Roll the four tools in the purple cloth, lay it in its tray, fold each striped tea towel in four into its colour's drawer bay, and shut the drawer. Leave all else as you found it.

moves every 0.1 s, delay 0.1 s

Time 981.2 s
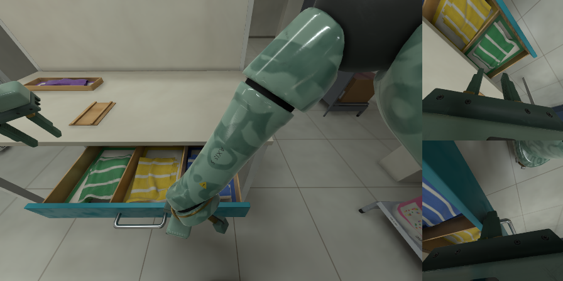C545 R476613285471595514481509402000e532502288 L397564314500599517419510443039e363531244 E500546

R500498524507501503500e517514513
R500498524507501503500e518515513
R500498523507501503500e515512511
R500498520506501502500e512509507 Le500500500
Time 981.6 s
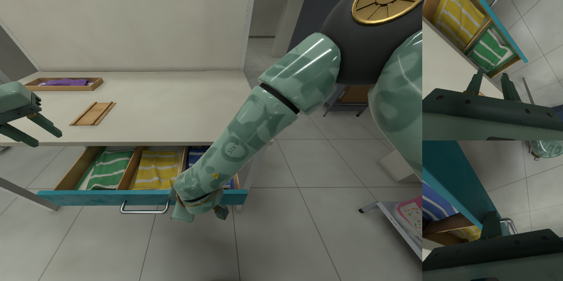C545 R476613295468591524479518404000e540508294 L397564314500599517419510443039e363531244 E500546

R500498520506501502500e507505504
R500498520506500502500
R501498520505499502500
R501498521505499501500
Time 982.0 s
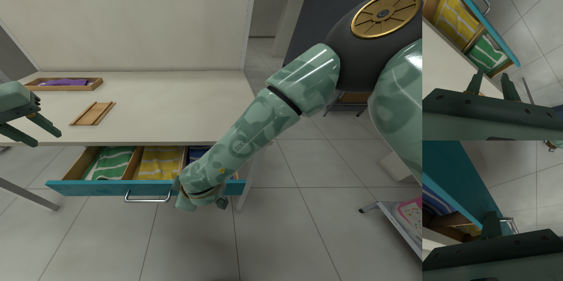C545 R476613303465588532478525406000e543510296 L397564314500599517419510443039e363531244 E500546

R501497521506500501500
R501497520506500501500
R500497521506500502500e509510505
R499498521505500502500e511512506
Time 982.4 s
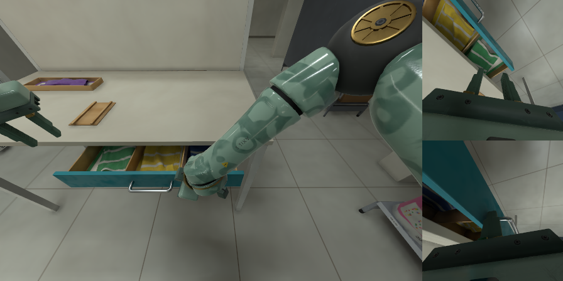C545 R476612313463584538479532408000e547513297 L397564314500599517419510443039e363531243 E500546

R499498520505499501500e507509504
R499498520505499501500e503505502
R499497520506500502500e506507503
R500497521506500502500e511513505
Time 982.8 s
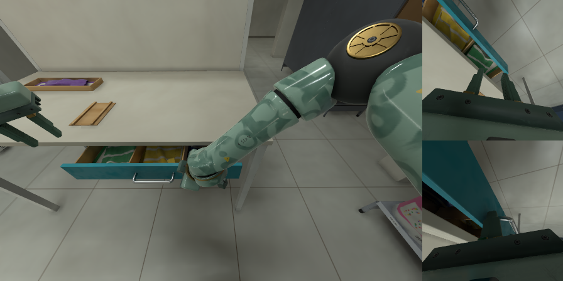C545 R476612320461581543479538410000e549516299 L397564314500599517419510443039e363531244 E500546

R500498520506499502500
R500498520506499501500
R500498519505500501500e506510503
R500498518505500501500e510514504
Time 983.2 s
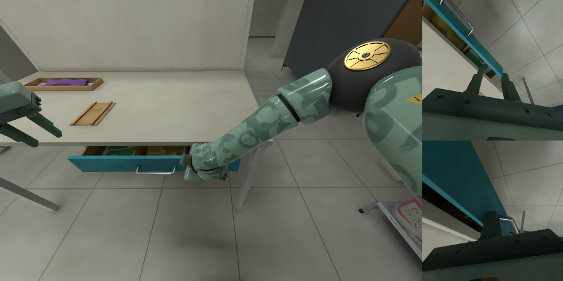C545 R476612329458577549479544413000e552521300 L397564314500599517419510443039e363531244 E500546

R500498511
R500498504
hold
hold
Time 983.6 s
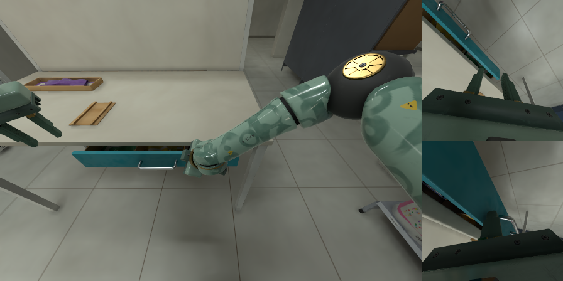C545 R476612334458574552479547415000e555524301 L397564314500599517419510443039e363531244 E500546

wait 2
R500498501
R500499503
R500499504501500501500
R499499504
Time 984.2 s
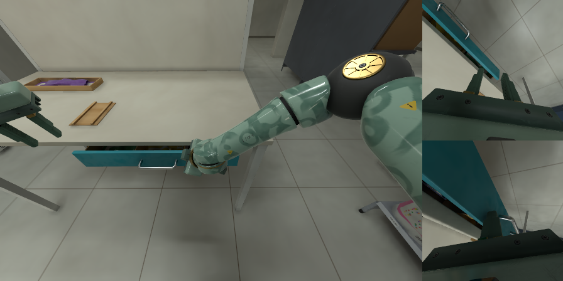C545 R476612335458574552479548415000e555524301 L397564314500599517419510443039e363531244 E500546

R499499505
R499499505
R499498505
R500498505
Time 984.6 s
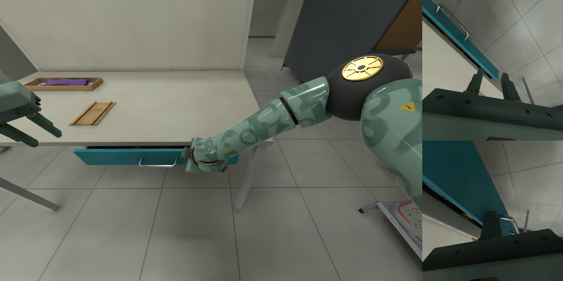C545 R476612337457574552478548415000e555525302 L397564314500599517419510443039e363531244 E500546

R500498506
R500499506
R500499506
R499499506
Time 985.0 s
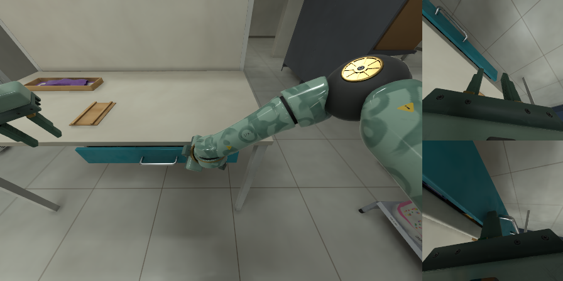C545 R476612339457574552478548415000e555525302 L397564314500599517419510443039e363531244 E500546

R499499506e501504501
R499499505e503506501
R499500506e503507501
R500500505e502505501
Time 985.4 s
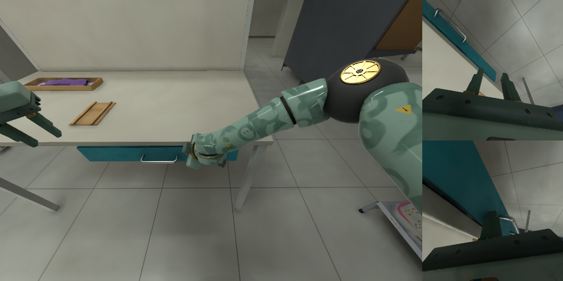C545 R475612342457574552478548415000e556527302 L397564314500599517419510443039e363531244 E500546

R500500504e501503501
R500500504
R500500500
L500500500
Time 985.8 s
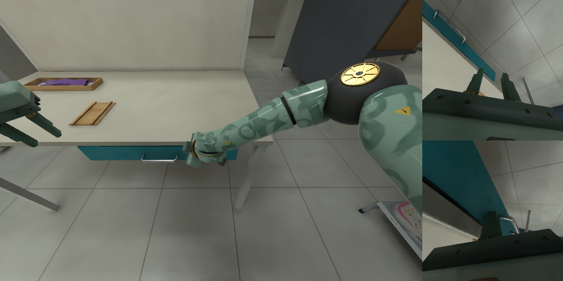C545 R476612343457574552479548415000e556527302 L397564314500599517419510443039e363531244 E500546

hold
hold
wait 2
R500500493
R500500486500500500514
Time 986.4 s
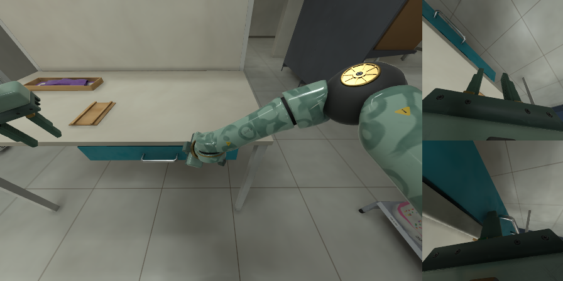C545 R476612342457574552478548415000e557527302 L397564314500599517419510443039e363531244 E500546

R499499481500500500506
R499497482500500500493
R499496484
R500496486499500500505
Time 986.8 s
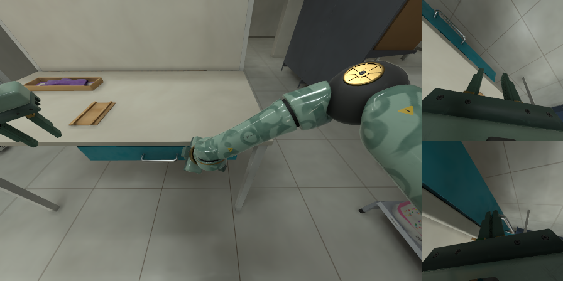C545 R475611336457574552478548415004e557527302 L397564314500599517419510443039e363531243 E500546

R501496487498500499500
R503495487496500498504e500489498
R506493488495500498500e501485497
R508491489495500498505e506485497
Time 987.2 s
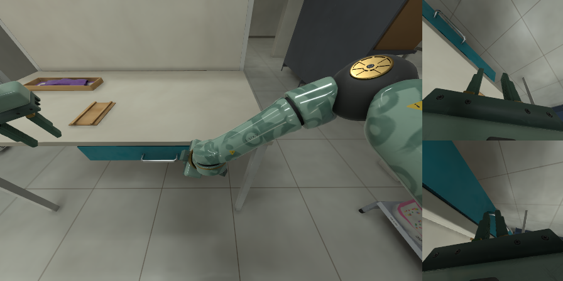C545 R476609330458576550479546414013e557524301 L397564314500599517419510443039e363531243 E500546

R511489490495500499500e509483496
R514488490495499499506
R517486490495499498500
R519485490495500498508
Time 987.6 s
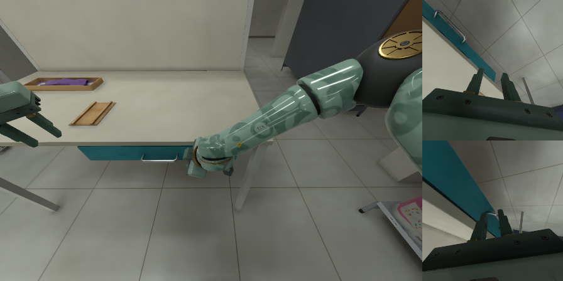C545 R481605326460580544480539410024e563515299 L397564314500599517419510443039e363531244 E500546

R521483490495500498500
R523481490495500498508
R526480491495500498500
R528479492495499498509e524475484
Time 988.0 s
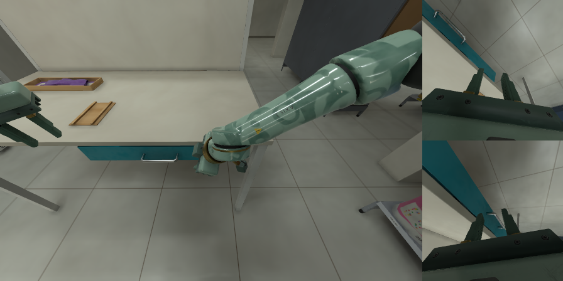C545 R489598322461584539481534408040e569509296 L397564314500599517419510443039e363531243 E500546

R530478493495499498500
R531477493495500498510e531481481
R534475493494500498500e537488480
R536472494494500498511e544496479
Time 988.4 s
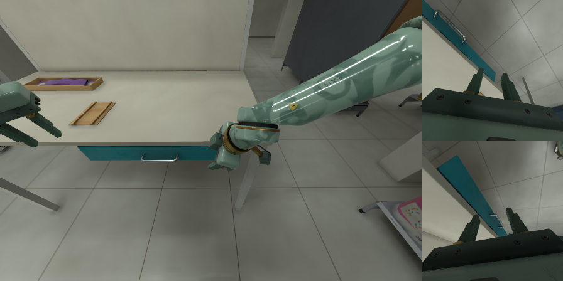C545 R503588319464588532482527405059e585499287 L397564314500599517419510443039e363531243 E500546

R538471495495500498500e546501477
R537473495495499498500e543507478
R524483497e529508486
R509493499
